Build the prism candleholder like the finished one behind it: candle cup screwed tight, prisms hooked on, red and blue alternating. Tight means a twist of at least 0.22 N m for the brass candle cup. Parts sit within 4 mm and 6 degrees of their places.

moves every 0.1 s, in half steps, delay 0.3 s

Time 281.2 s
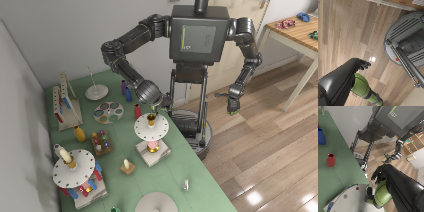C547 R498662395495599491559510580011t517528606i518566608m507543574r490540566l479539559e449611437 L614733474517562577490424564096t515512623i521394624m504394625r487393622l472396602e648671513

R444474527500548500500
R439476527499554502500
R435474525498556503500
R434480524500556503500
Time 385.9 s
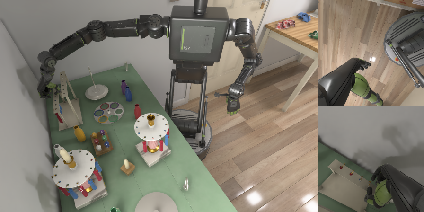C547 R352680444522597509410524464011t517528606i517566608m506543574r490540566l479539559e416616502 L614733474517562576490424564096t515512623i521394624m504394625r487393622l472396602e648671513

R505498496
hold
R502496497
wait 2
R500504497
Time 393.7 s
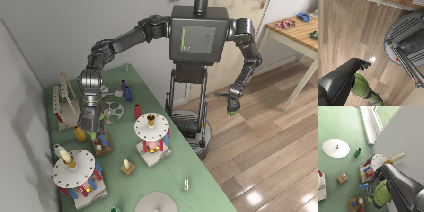C547 R442654362503599513479514403003t518533606i518558608m507545563r490542557l478541552e434620452 L614733474517562576490424564096t515512623i521394624m504394625r487393622l472396602e648671513

R604512478497480500500
R600512483497482500500
R593512487497484498500e536504474
R582512495498488499500
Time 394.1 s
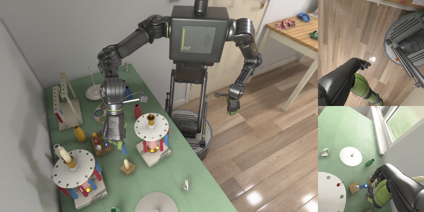C547 R465657354500599512495512401003t518533606i518558608m507545563r490542557l478542551e443622442 L614733474517562576490424564096t515512623i521394624m504394625r487393622l472396602e648671513

R564510504498492499500
R546508511498494499500
R526506511
R511500508500498500500
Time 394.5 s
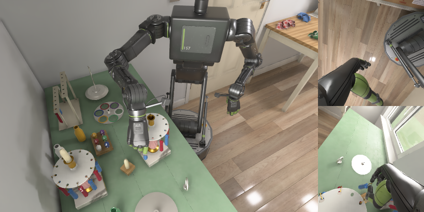C547 R485661350499599511507511401003t518533606i518558608m507545563r490543556l478542551e452624436 L614733474517562577490424564096t515512623i521394624m504394625r487393622l472396602e648671513

hold
hold
R499498502
hold
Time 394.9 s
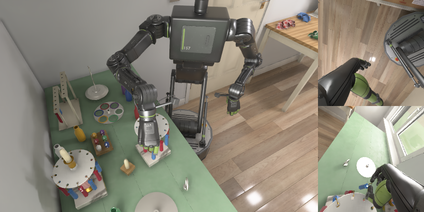C547 R492662352499599510510510401003t518533606i518558608m507545563r490543556l478542551e453625436 L614733474517562576490424564096t515512623i521394624m504394625r487393622l472396602e648671513

hold
R497498505
hold
hold
hold
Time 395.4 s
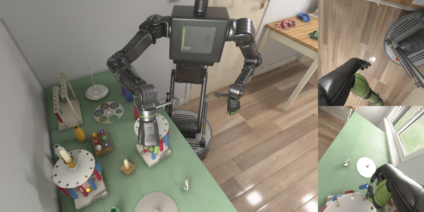C547 R492662352499599510510510401003t518533606i518558608m507545563r490543556l478542551e453625436 L614733474517562577490424564096t515512623i521394624m504394625r487393622l472396602e648671513

R500496514502496497500
R499494526505492493500
R496496529505494493500
R497496525503494495500
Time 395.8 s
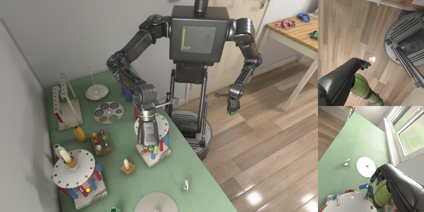C547 R492662352499599511510511401003t518533606i518558608m507545563r490543556l478542551e453626436 L614733474517562577490424564096t515512623i521394624m504394625r487393622l472396602e648671513

R498498520
R498498516
R499500512
R500500507
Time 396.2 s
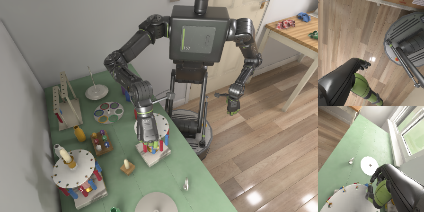C547 R492662358503599513516513402003t518533606i518558608m507545563r490543556l478542551e449627439 L614733474517562577490424564096t515512623i521394624m504394625r487393622l472396602e648671513

R499502504
R499504504
R499506502
R499506502
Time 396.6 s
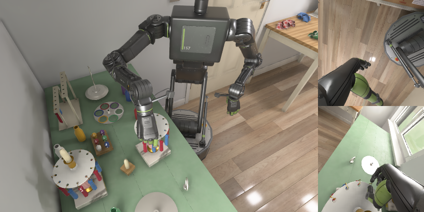C547 R491662359503599514516513402003t518533606i518558608m507545563r490543556l478542551e448627440 L614733474517562577490424564096t515512623i521394624m504394625r487393622l472396602e648671513

R499506502
R500504503
R500504503
hold
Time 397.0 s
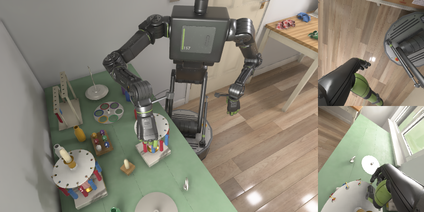C547 R491664360503599514516513402003t518533606i518558608m507545563r490543556l478542551e447628440 L614733474517562576490424564096t515512623i521394624m504394625r487393622l472396602e648671513

hold
R499502502i501496498
Rt500501499i500499499
Rt500499500i500501500
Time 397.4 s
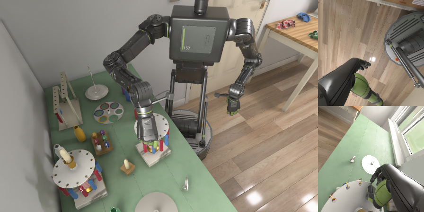C547 R491665360503599513516513402003t518533606i518558608m507545563r490543556l478542551e447628441 L614733474517562576490424564096t515512623i521394624m504394625r487393622l472396602e648671513

Rt500496501i499503500
Rt500494502i499505500
Rt499493501i499506500m500499505r500498503l501498503
Rt500493501m500500506r500499503l501497504
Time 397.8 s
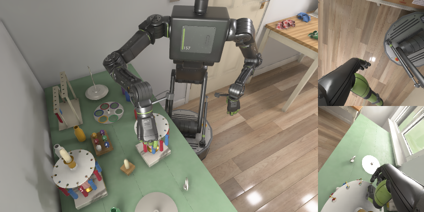C547 R491665360503599513516513402004t518533606i518559608m507545563r490543556l478542551e447629441 L614733474517562576490424564096t515512623i521394624m504394625r487393622l472396602e648671513

Rm500500506r500498507l500498504
R500498503m500500506r500500504
R499492502t500498501m500499505r500500504l500500502
R500486500r500500502
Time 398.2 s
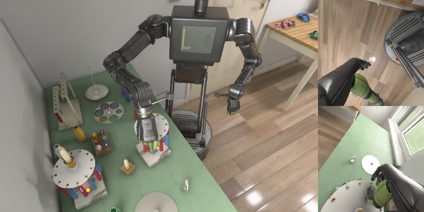C547 R491665359503599514516513402013t517527606i517565608m507544568r490542559l478540554e447629441 L614733474517562577490424564096t515512623i521394624m504394625r487393622l472396602e648671513

R501482498t500502500r500500502l501500502
R501482498t500503500r500500502
Rl501500502
R500494500t500502500r500499501l500500502
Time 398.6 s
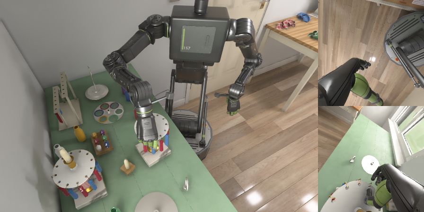C547 R491664359503599514516513402015t517524607i517566608m507543573r490541564l478540556e447628440 L614733474517562577490424564096t515512623i521394624m504394625r487393622l472396602e648671513

Rr500499501
hold
R498498503
R481496509500502500500l501499501
R461494517
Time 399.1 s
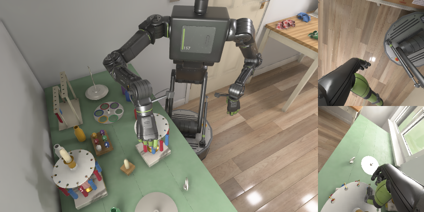C547 R491662359503599514516513402011t517528607i517566608m507543574r490540566l478540559e448627440 L614733474517562577490424564096t515512623i521394624m504394625r487393622l472396602e648671513

R439492523500506500500
R426492528500508500500e454492541
R412492530500512500500
R405490533500514500500
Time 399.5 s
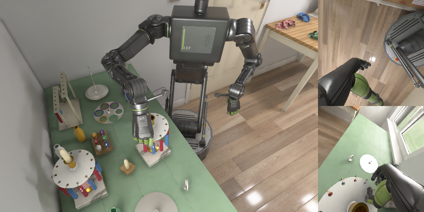C547 R486661361503599513515513402011t517528607i517566608m507543574r490540566l479539560e445627442 L614733474517562577490424564096t515512623i521394624m504394625r487393622l472396602e648671513

R401492535500516500500
R400492534502518501500
R400494534502520501500
R402492534502522501500
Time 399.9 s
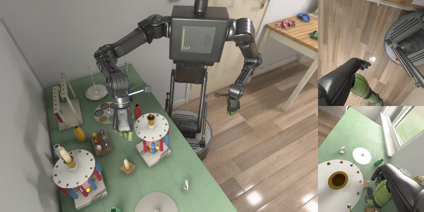C547 R466660368504599513505513401011t517528607i517566608m507543574r490540566l479539560e435626452 L614733474517562577490424564096t515512623i521394624m504394625r487393622l472396602e648671513

R401492535502522501500
R401494535502522501500e472484549
R401494535502524501500
R402492538502524501500
